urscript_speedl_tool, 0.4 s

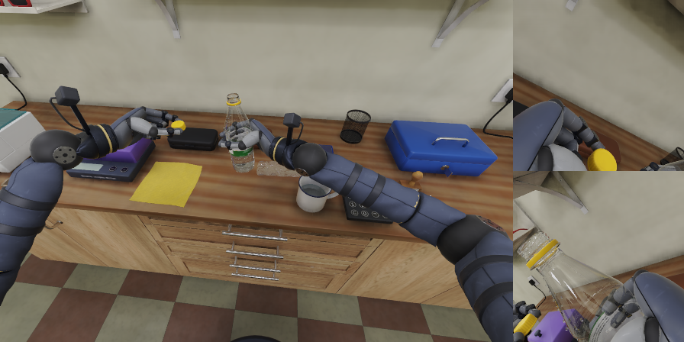R -83 344 446, -98 21 -2, -3 -9 100, 14, tips 17 22 122, 17 56 122, 4 46 124, -12 52 120, -28 65 109. L -188 304 439, 93 31 20, 21 0 -98, 14, tips 15 -26 124, 15 -65 125, 6 -45 63, -10 -43 56, -22 -41 51. Camera 1368, 0 72 69, 100 0 0

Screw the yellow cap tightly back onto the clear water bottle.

speedl(in_tool([-0.085, 0.005, 0.175, 0.06, 0.13, 0.02]), a=5) # right
rq_move(254) # right
set_thumb([0.000, 0.000, 0.000]) # right
set_index([0.000, 0.000, 0.000]) # right
set_middle([0.000, 0.000, 0.000]) # right
set_ring([0.000, 0.000, 0.000]) # right
set_little([0.000, 0.000, 0.000]) # right
speedl(in_tool([-0.003, 0.004, -0.005, 0.00, 0.00, 0.00]), a=5) # left
rq_move(255) # left
set_thumb([0.000, 0.000, 0.000]) # left
set_index([0.000, 0.000, 0.000]) # left
set_middle([0.000, 0.000, 0.000]) # left
set_ring([0.000, 0.000, 0.000]) # left
set_little([0.000, 0.000, 0.000]) # left
